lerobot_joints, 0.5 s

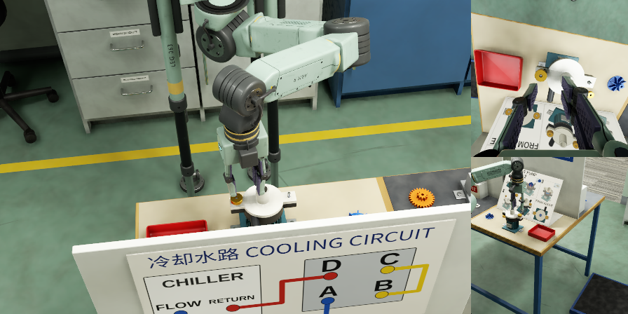R joints -47 108 71 96 70 106 119, 706 -35 161, 0 0 -100, -10 99 0, 40. Torso joints 555. Camera 1504 -140 1115, -67 8 -73, 17 98 -5
{"j1.pos": -47.1, "j2.pos": 108.0, "j3.pos": 71.0, "j4.pos": 96.0, "j5.pos": 69.5, "j6.pos": 106.0, "j7.pos": 119.3, "grip.pos": 34, "t1.pos": 555.2}

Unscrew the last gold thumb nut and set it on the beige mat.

{"j1.pos": -46.1, "j2.pos": 105.0, "j3.pos": 73.2, "j4.pos": 100.7, "j5.pos": 71.7, "j6.pos": 103.2, "j7.pos": 139.9, "grip.pos": 34, "t1.pos": 555.0}
